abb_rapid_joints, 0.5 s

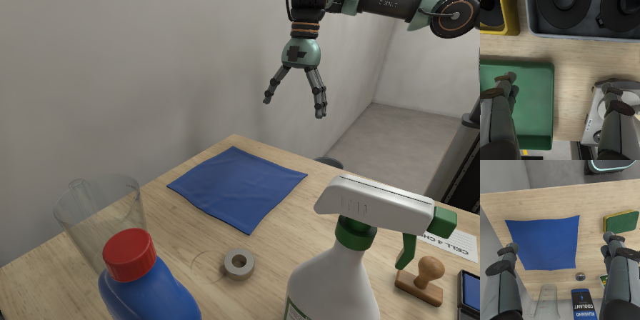R joints 2 100 108 97 -83 -71, 435 -491 187, 10 -1 -100, 3 100 0, 126, tips 0 -75 146, 12 74 147, -12 74 147. L joints 57 0 58 0 -115 90, 657 237 90, 0 0 -100, 0 -100 0, 126, tips 0 75 145, 12 -74 147, -12 -74 147. Torso joints 721. Camera 981 -242 395, -67 -51 -53, -60 80 -1
T_ROB_R: MoveAbsJ [1.5,99.7,107.6,97.5,-83.2,-70.9], vmax, fine, tool0;
T_ROB_R: g_MoveTo 126.1;
T_ROB_R: Set_thumb [0.0,-74.9,145.6];
T_ROB_R: Set_index [11.5,73.6,146.7];
T_ROB_R: Set_middle [-11.5,73.6,146.7];
T_ROB_L: MoveAbsJ [56.9,0.0,57.9,0.0,-114.8,90.0], vmax, fine, tool0;
T_ROB_L: g_MoveTo 126.1;
T_ROB_L: Set_thumb [0.0,75.2,145.4];
T_ROB_L: Set_index [11.5,-74.1,146.5];
T_ROB_L: Set_middle [-11.5,-74.1,146.5];
Set_torso [721.1];

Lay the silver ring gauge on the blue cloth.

T_ROB_R: MoveAbsJ [8.5,87.3,101.2,83.5,-83.3,-72.6], vmax, fine, tool0;
T_ROB_L: MoveAbsJ [57.1,0.1,58.0,0.0,-115.1,90.0], vmax, fine, tool0;
Set_torso [718.2];
